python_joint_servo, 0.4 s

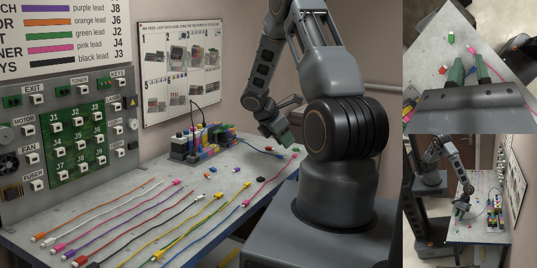R joints 51 37 109 -57 45 -52, 256 -418 912, -42 -43 -80, -72 69 0, 26. Torso joints 530. Base. Camera 4 690 1301, 42 -85 -32, -90 -44 0
arm.servo_j([0.888, 0.651, 1.899, -0.991, 0.789, -0.901])
arm.gripper.move(0.026)
torso.move(0.530)
base.move(0.000, 0.000, 0.000)

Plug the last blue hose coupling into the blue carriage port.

arm.servo_j([0.885, 0.668, 1.921, -1.038, 0.739, -0.882])
